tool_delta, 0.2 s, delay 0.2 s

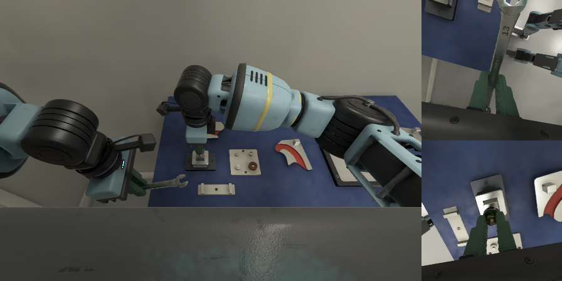R -33 455 308, 0 100 0, 1 0 100, 15. L -160 408 164, 21 98 1, 7 0 -100, 12. Base. Head 0 54. Camera 551, 0 81 59, 100 0 0

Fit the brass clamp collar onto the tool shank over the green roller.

R500500503500500500494 L500500500500500500488 E500500
